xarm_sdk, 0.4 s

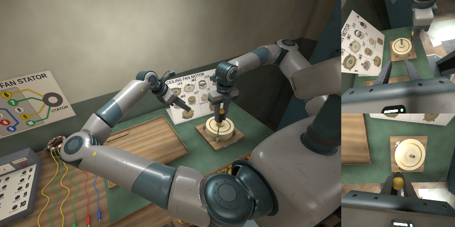R 449 -72 202, 0 -1 -100, -16 -99 1, 29. L 549 76 277, 0 -65 -76, -100 1 0, 46. Base. Camera -31 391 775, 72 -29 -63, -43 -90 -8
right.set_servo_cartesian([449.4, -72.0, 201.8, 179.2, 0.1, -9.4])
right.set_gripper_position(192)
left.set_servo_cartesian([548.8, 75.8, 276.9, -179.8, -40.4, -90.4])
left.set_gripper_position(308)
base.move(0.0, 0.0, 0.0)

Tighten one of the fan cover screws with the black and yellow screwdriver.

right.set_servo_cartesian([449.0, -72.1, 194.9, 179.4, 0.3, 18.4])
right.set_gripper_position(0)
left.set_servo_cartesian([548.8, 76.0, 276.8, -179.8, -40.4, -90.4])
base.move(0.0, 0.1, 0.0)
